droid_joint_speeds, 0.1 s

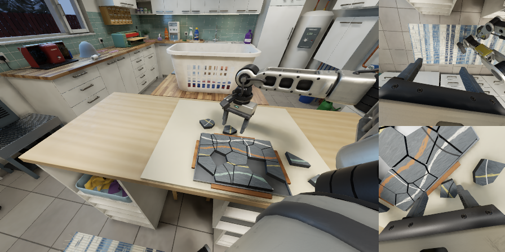R joints 109 81 -113 107 -88 86 -82, 381 -405 66, -1 0 -100, 95 31 -1, 72. L joints 129 91 -119 133 -84 97 -8, 289 341 115, 1 -1 -100, -77 -64 0, 92. Torso joints 429. Base. Head -29 40. Camera 114 -42 411, 67 -38 -64, -49 -87 0

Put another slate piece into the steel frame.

[-0.13, -0.20, 0.03, -0.28, 0.01, -0.09, 0.78, 0.35, -0.01, 0.00, 0.00, -0.01, 0.00, 0.00, -0.01, 0.17, 0.000, 0.000, 0.000, 0.00, 0.00, 0.00]
